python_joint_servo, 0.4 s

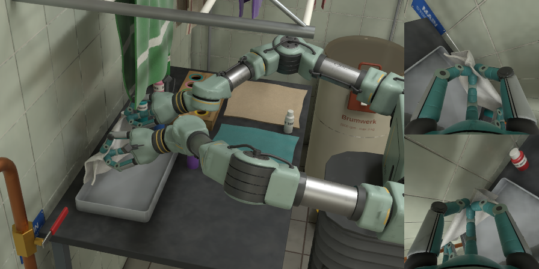R joints 101 21 -108 78 -161 62 69, 791 -118 158, 90 -1 -43, -43 0 -90, 0, tips 0 -12 145, 3 5 142, -6 1 141. L joints 103 11 -115 72 -157 61 75, 792 57 152, 90 0 -43, 43 -1 90, 3, tips 0 14 144, 5 -5 141, -7 -2 142. Torso joints 173. Base. Camera 314 1123 1027, 18 -80 -57, -97 -23 3
right.servo_j([1.756, 0.363, -1.891, 1.353, -2.805, 1.077, 1.206])
right.gripper.move(0.000)
right.move_thumb(0.000, -0.012, 0.145)
right.move_index(0.003, 0.005, 0.142)
right.move_middle(-0.006, 0.001, 0.141)
left.servo_j([1.797, 0.199, -2.005, 1.263, -2.747, 1.062, 1.307])
left.gripper.move(0.003)
left.move_thumb(0.000, 0.014, 0.144)
left.move_index(0.005, -0.005, 0.141)
left.move_middle(-0.007, -0.002, 0.142)
torso.move(0.173)
base.move(0.000, 0.000, 0.000)

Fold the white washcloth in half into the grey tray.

right.servo_j([1.678, 0.285, -1.843, 1.087, -2.774, 0.911, 1.160])
right.gripper.move(0.023)
right.move_thumb(0.000, 0.012, 0.128)
right.move_index(-0.020, -0.012, 0.119)
right.move_middle(0.020, -0.011, 0.119)
left.servo_j([1.705, 0.108, -1.958, 0.964, -2.697, 0.898, 1.233])
left.gripper.move(0.020)
left.move_thumb(0.000, -0.011, 0.128)
left.move_index(-0.018, 0.011, 0.120)
left.move_middle(0.019, 0.011, 0.120)
